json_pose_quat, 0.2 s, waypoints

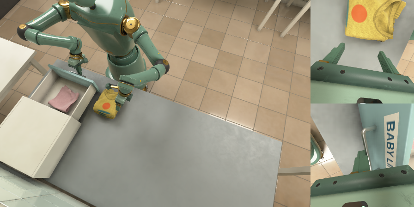R 473 -18 64, 41 1 -91, 91 0 41, 0. L 575 363 130, 17 -25 -95, -98 -1 -17, 90. Base. Camera 867 712 1060, -35 -17 -92, -38 92 -2
{"right": {"position": [0.473, -0.018, 0.064], "rotation": [0.144, 0.690, 0.692, 0.154], "gripper": 0.000}, "left": {"position": [0.575, 0.363, 0.130], "rotation": [0.027, 0.696, -0.702, 0.149], "gripper": 0.090}, "base": [0.000, 0.000, 0.000]}

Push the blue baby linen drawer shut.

{"right": {"position": [0.491, -0.018, 0.065], "rotation": [0.145, 0.690, 0.691, 0.156]}, "left": {"position": [0.575, 0.363, 0.129]}}
